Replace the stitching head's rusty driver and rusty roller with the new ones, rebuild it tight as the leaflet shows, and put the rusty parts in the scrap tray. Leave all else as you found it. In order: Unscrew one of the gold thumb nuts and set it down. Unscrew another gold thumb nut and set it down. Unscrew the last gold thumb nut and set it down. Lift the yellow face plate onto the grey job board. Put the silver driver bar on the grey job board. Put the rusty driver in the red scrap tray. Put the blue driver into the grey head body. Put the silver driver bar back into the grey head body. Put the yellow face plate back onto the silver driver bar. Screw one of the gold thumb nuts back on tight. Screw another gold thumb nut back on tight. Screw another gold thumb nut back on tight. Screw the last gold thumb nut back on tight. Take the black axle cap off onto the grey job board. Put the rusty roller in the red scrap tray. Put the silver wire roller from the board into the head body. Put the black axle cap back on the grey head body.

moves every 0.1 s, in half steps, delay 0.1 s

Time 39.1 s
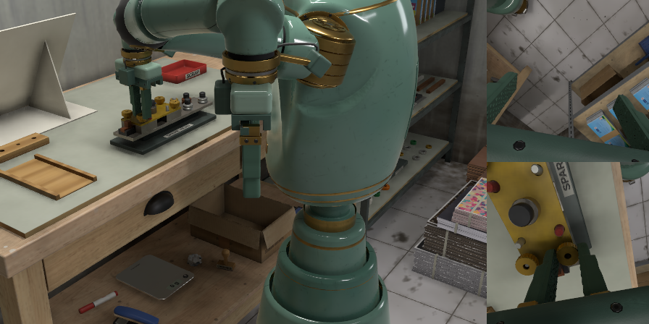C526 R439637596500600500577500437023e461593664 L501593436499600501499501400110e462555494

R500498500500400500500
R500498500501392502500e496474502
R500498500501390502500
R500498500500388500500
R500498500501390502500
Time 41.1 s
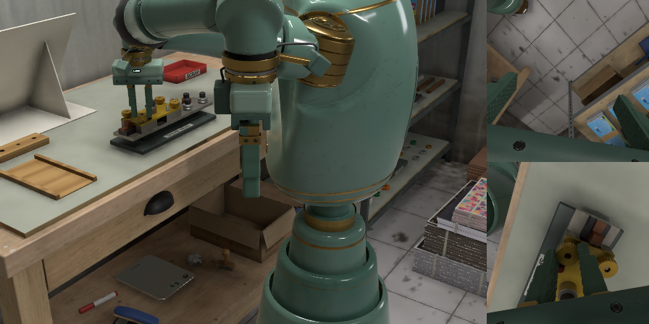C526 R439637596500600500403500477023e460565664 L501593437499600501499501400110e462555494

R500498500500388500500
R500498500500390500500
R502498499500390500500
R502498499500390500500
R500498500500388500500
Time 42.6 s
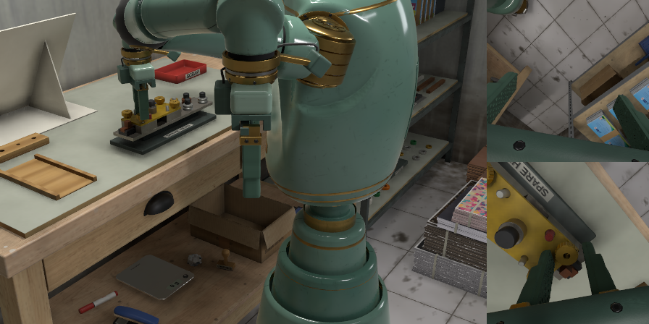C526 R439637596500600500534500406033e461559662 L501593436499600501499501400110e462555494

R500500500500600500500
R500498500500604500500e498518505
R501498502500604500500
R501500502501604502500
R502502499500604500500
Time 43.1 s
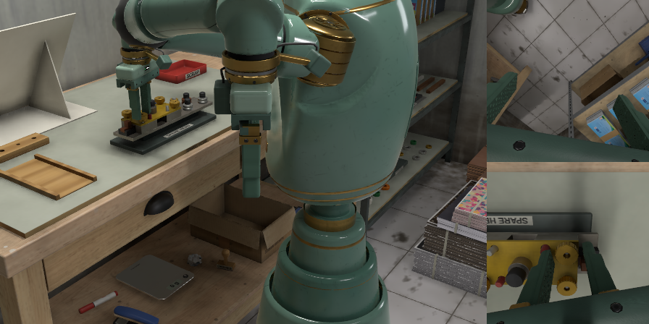C526 R439637596500600500445500417033e460563663 L501593436499600501499501400110e462555494

R502498499498604501500
R501500502500604500500
R501500502500604500500
R500500500500604500500
R502498499500604500500
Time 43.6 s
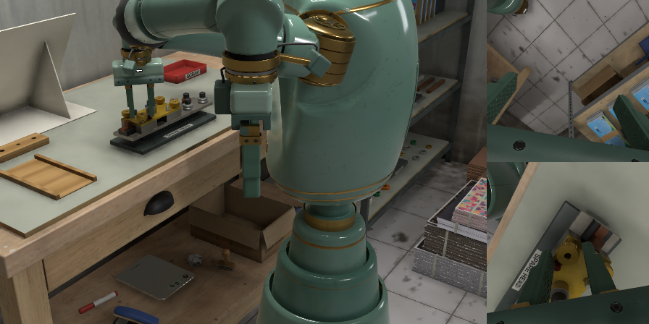C526 R439637596500600500400500499033e460567664 L501593437499600501499501400110e462555494

R500498500500604500500
R503500501500602500500
R501500502500604500500e499528507
R500500500500596500500
R500500500500560500500
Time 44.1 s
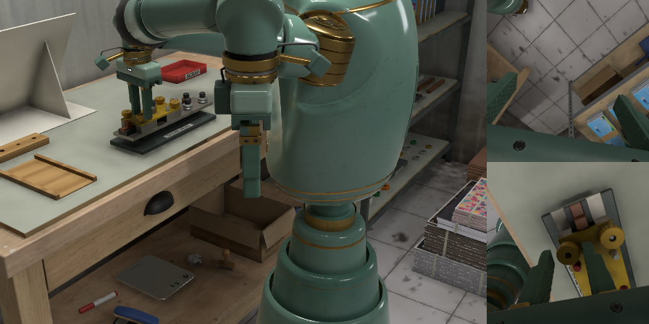C526 R439637596500600500443501582033e460573665 L501593437499600501499501400110e462555494

R502498499501522502500
hold
R502498499500500500480
R500500500
hold
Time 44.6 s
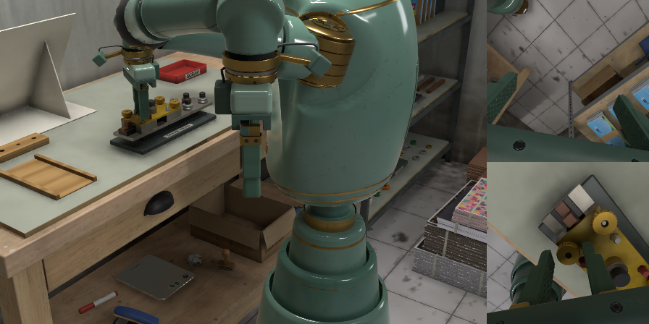C526 R439637596500600500459500591023e460574665 L501593437499600501499501400110e462555494

hold
R500500500500492500500
R500500500500456500500
R500500500500418500500
R500500500500400500500
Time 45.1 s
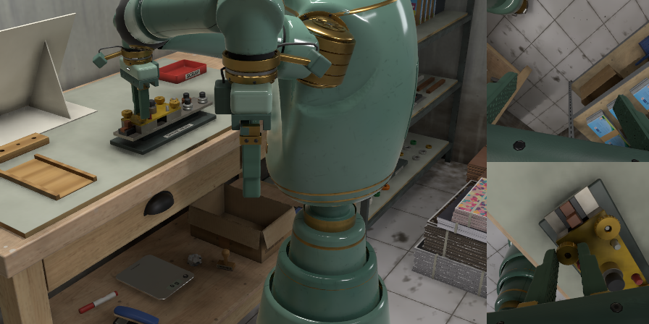C526 R439637596500600500432500574023e460572665 L502593437499600501499501400110e462555494

R500500500500396500500
R502500499500396500500
R502500499500396500500
R502500499500396500500
R502500499500396500500
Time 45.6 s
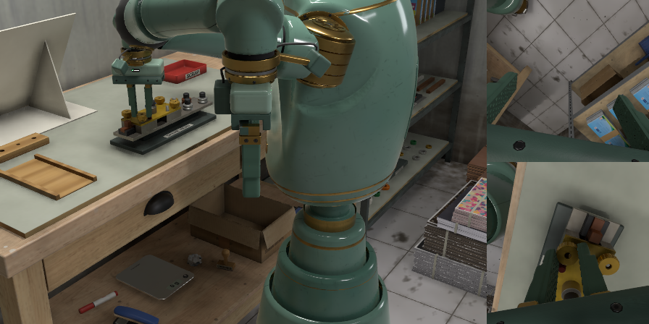C526 R439637596500600500401500485023e460566664 L501593437499600501499501400110e462555494

R502500499500396500500
R502500499500394500500
R502500499500396500500
R502500499500396500500
R500500500500396500500
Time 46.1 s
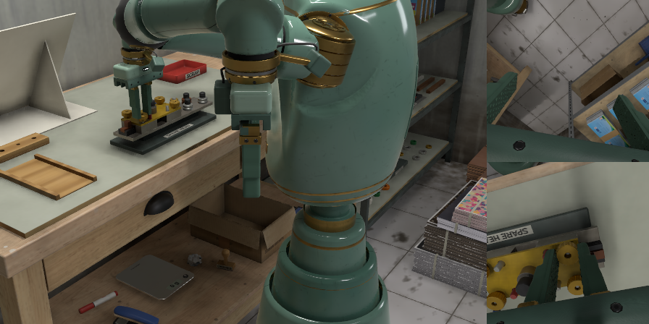C526 R439637596500600500457500410023e460562663 L501593437499600501499501400110e462555494

R502500499500398500500
R502500499500396500500
R502500499500402500500
R502500499500440500500
R500500500500480500500
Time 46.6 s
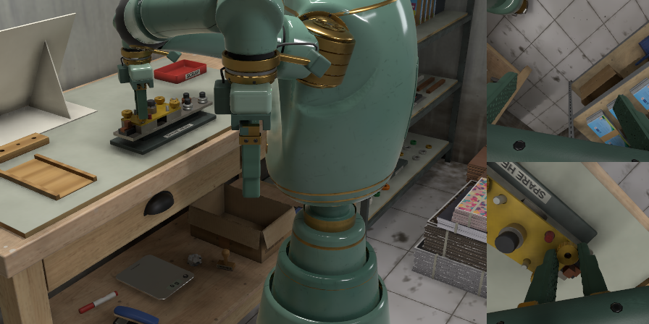C526 R439637596500600500538500408023e461559662 L501593437499600501499501400110e462555494

hold
hold
R497474493498516501500
R492452484498536501500
R485458469498564501500
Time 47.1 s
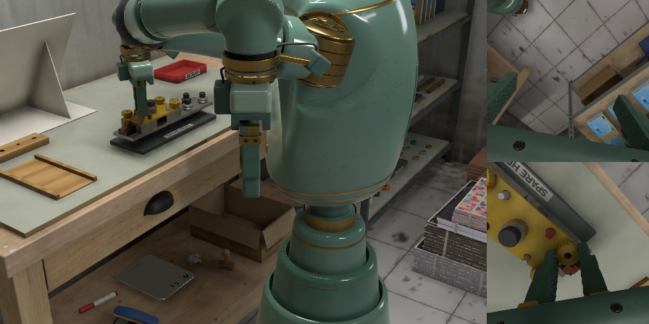C526 R438632595500600500528500404023e461557661 L501593437499600501499501400110e462555494

R479482461500590500500
R476496458500598500500
R476500458500600500500
R480506463500602500500
R484512470499602503500
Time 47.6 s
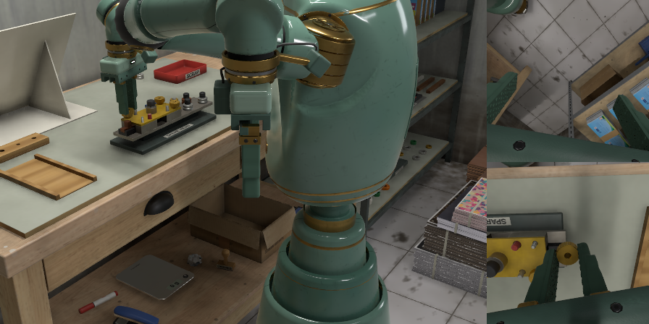C526 R432630584501600501442501418023e458559650 L501593437499600501499501400110e462555494

R488522479499602503500
R492532488500600500500
R495538494500602500500
R498542496500602500500e495548503
R500544500499600503500e495548504
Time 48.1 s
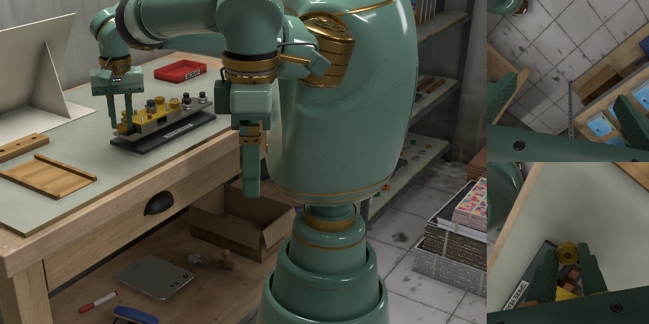C526 R430639580501600500400501500023e456568646 L501593436499600501499501400110e462555494

R501550502501598502500
R500558500500578500500
R500562500500552500500
R500546500500528500500
R501524502
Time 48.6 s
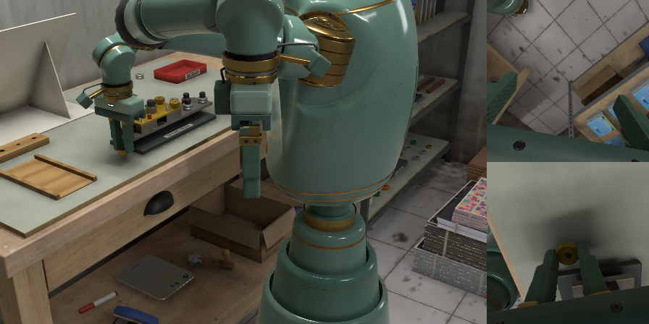C526 R430654581501600500418500558023e456580646 L501593436499600501499501400110e462555494

hold
hold
R503502501500500500500
hold
hold
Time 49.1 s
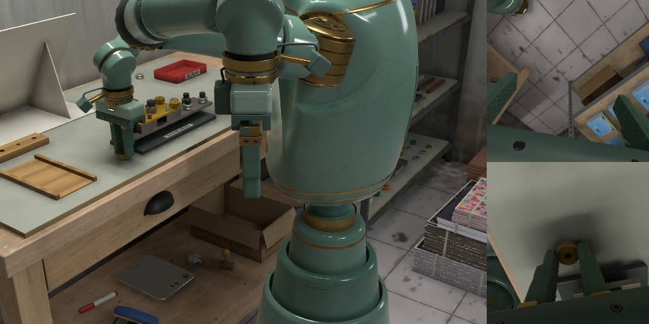C526 R430654581500600500419500559023e456580646 L501593437499600501499501400110e462555494

R503504501500498500514
R501504502500498500512
R501502502500500500500
hold
R502490499
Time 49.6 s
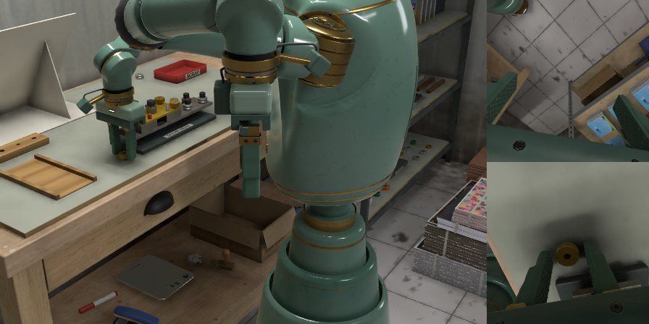C526 R430655581500600500419500558037e456581646 L501593436499600501499501400110e462555494

R502454499
R503416501500502500500
R502400504500516500500
R502408508500536500500
R501432515500564500500
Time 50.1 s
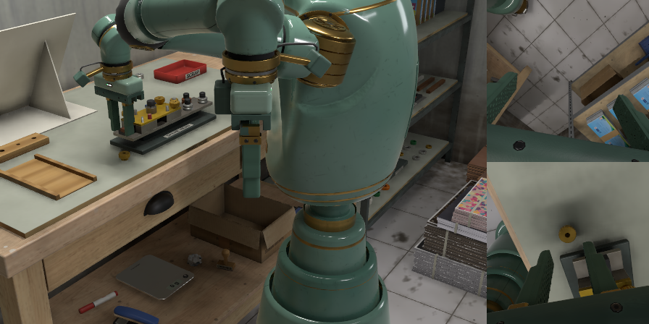C526 R430636581499600500427500569035e456569648 L501593436499600501499501400110e462555494

R500460524499588498500
R499478527499598498500
R499486525502600499500
R500492524502600499500
R500496524500600500500
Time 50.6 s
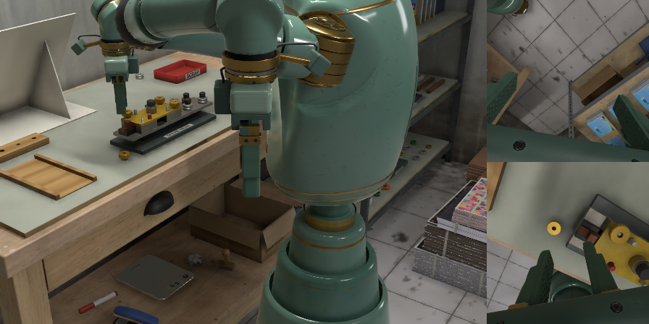C526 R430629588500600500507500600035e457568655 L501593436499600501499501400110e462555494

R499496527500600500500
R499498527499600498500e503520521
R499500525500600500500e503526521
R500500524500600500500
R500500524500598500500
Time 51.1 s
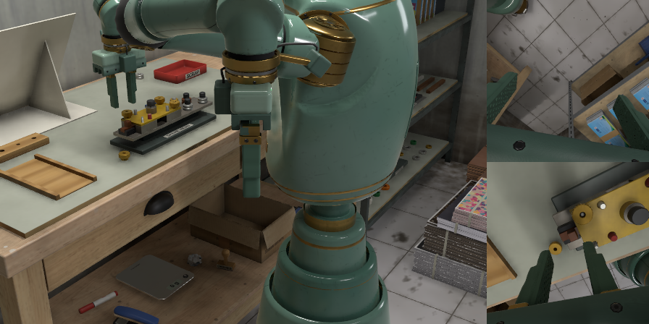C526 R430629595500600500585500552035e459574661 L501593436499600501499501400110e462555494

R500500524500598500500
R500502524502600499500
R500504524499600498500
R499508525499600498500
R499510525500594500500
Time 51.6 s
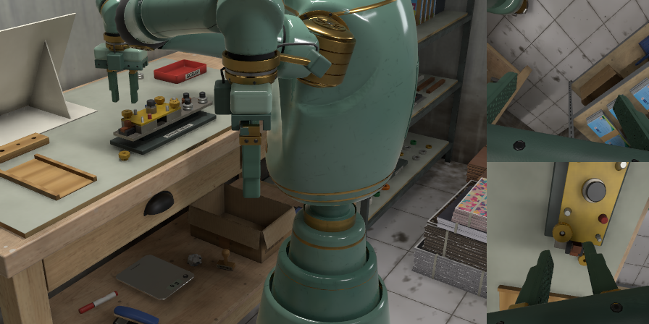C526 R429630601500600500593500462035e460580667 L501593436499600501499501400110e462555494

R501510515500560500500
R501508506500526500500
R501506502
hold
hold
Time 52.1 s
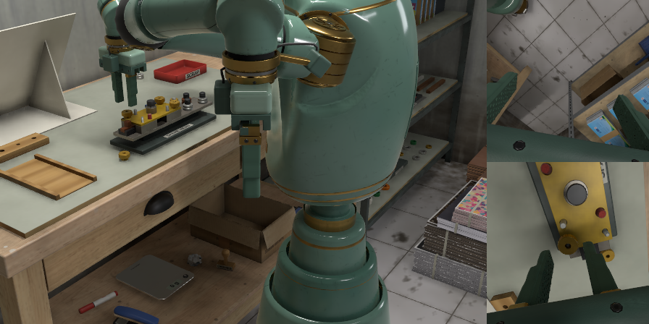C526 R429632603500600500578500438035e461583668 L501593437499600501499501400110e462555494

R502498499500500500500
hold
R500502500
R500518500
R502532499
R502526499
R500512500
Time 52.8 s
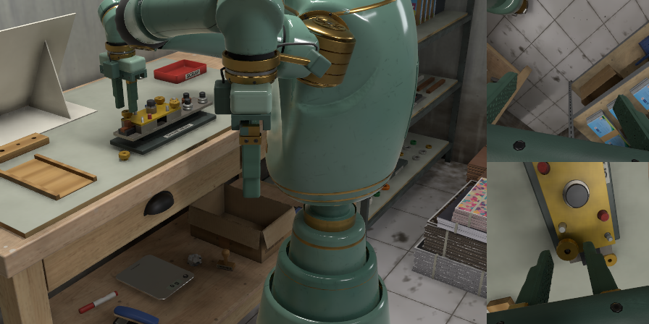C526 R429637603500600500578500438035e461586668 L501593437499600501499501400110e462555494

hold
hold
R503500501500500500478
hold
hold
hold
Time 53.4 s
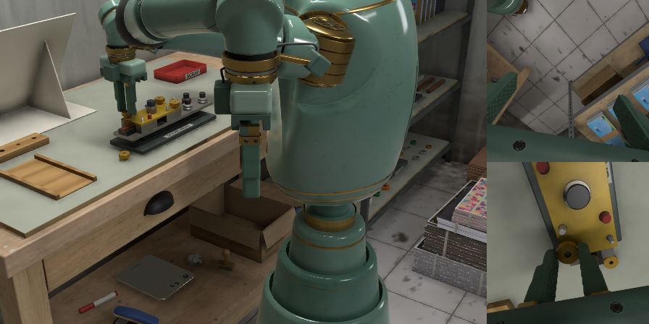C526 R429637603500600500578500438023e461586668 L501593437499600501499501400110e462555494

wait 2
R500498500500454500500
R500498500500408500500
R500498500500390500500
R500498500500390500500
R502498499501388502500
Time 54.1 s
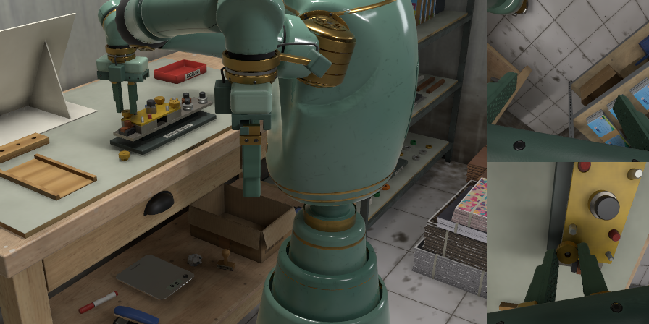C526 R429637603500600500600500497023e461581669 L501593437499600501499501400110e462555494

R502498499501390502500
R502498499501388502500
R502498499500390500500
R502498499500390500500
R502498499500388500500
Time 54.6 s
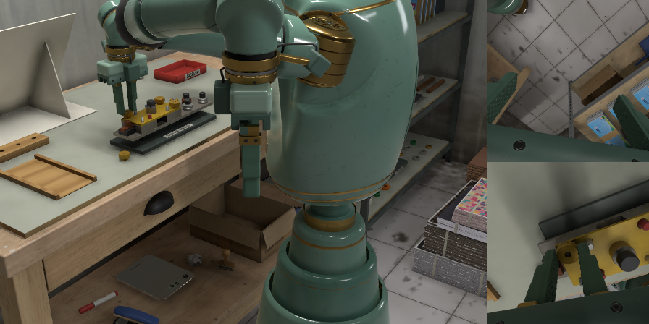C526 R429637603500600500553500585023e461574668 L501593437499600501499501400110e462555494

R502498499500388500500
R502498499500388500500
R502498499500388500500
R502498499500388500500
R502498499500390500500
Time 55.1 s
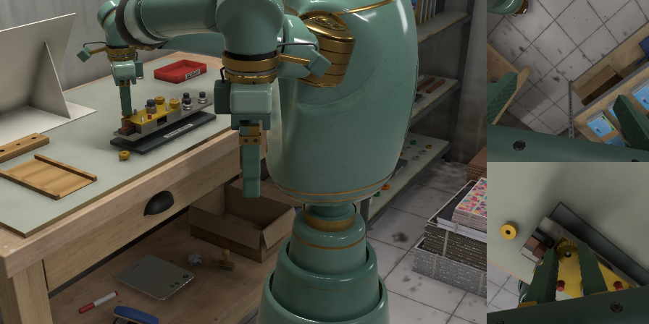C526 R429637603500600500453500588023e461569667 L501593437499600501499501400110e462555494

R502498499498390501500
R502498499498390501500
R502498499500388500500
R502498499500390500500
R501498497500390500500
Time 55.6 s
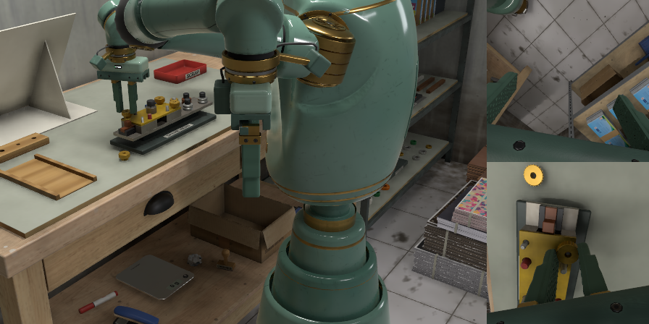C526 R429637603500600500400500505023e461565666 L501593437499600501499501400110e462555494

R501498497500390500500
R501498497500390500500
R501498497500388500500
R501498497500388500500
R501498497500388500500
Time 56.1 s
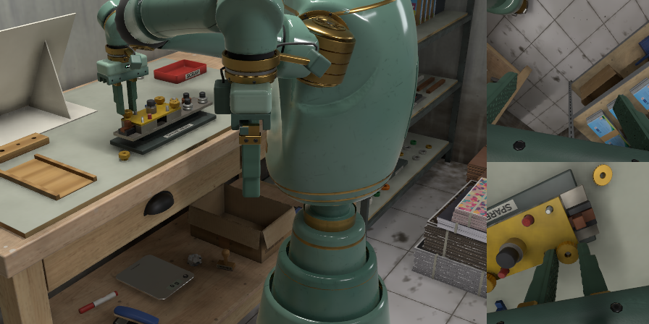C526 R429637604500600500445500416023e461561665 L501593437499600501499501400110e462555494

R501498497500388500500
R501498497500390500500
R501500497500396500500
R501500497500434500500
R501500497498478501500
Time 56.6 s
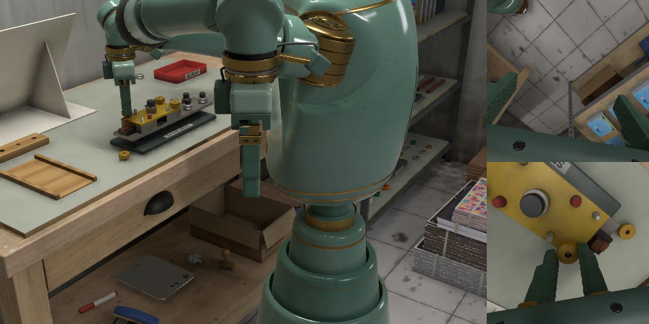C526 R429637604500600500539500408023e461559664 L501593437499600501499501400110e462555494

hold
R501500497500500500500
hold
R501500497500500500515
R501500497500500500509
hold
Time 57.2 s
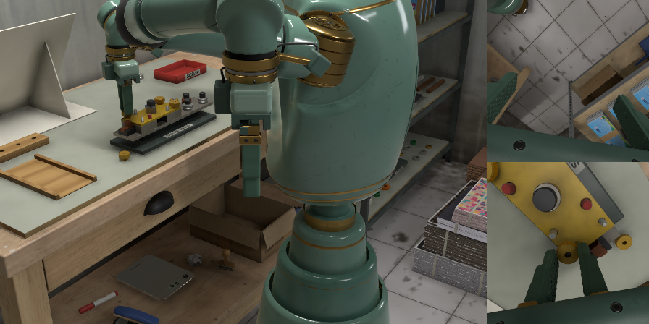C526 R429637603500600500544500410038e461559664 L501593437499600501499501400110e462555494

hold
R501498502498510501500
R501496502498548501500
R501496502500588500500
R500498500500608500500
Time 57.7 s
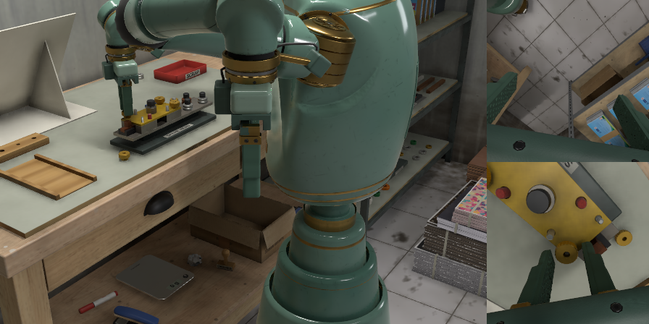C526 R429637603500600500521500402032e461560665 L501593437499600501499501400110e462555494

R500498500500610500500
R503500501500612500500
R501500502500610500500
R500498500500610500500
R500498500500610500500
